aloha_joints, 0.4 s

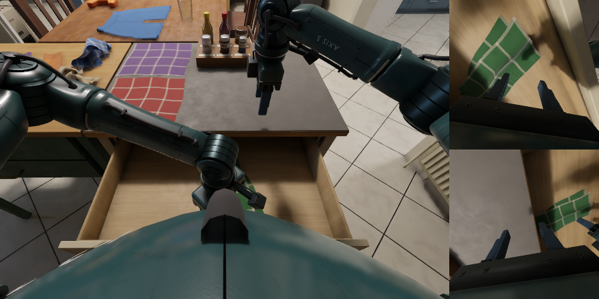R joints 79 21 -72 78 -103 102 -36, 532 -95 832, 0 1 -100, -100 0 0, 61. L joints 85 15 -111 115 75 -72 -31, 305 11 689, 0 0 -100, -71 70 0, 60. Torso joints 255. Base. Head 0 52. Camera 105 0 1176, 62 0 -79, 0 -100 0
[1.482, 0.263, -1.944, 2.012, 1.316, -1.252, -0.547, 0.55, 1.387, 0.367, -1.248, 1.356, -1.791, 1.774, -0.629, 0.55, 0.255, 0.000, 0.000, 0.000, 0.000, 0.908]

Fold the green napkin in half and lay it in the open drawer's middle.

[1.481, 0.161, -1.938, 1.963, 1.337, -1.257, -0.770, 0.55, 1.384, 0.368, -1.250, 1.356, -1.792, 1.771, -0.630, 0.55, 0.256, 0.000, 0.000, 0.000, 0.001, 0.908]
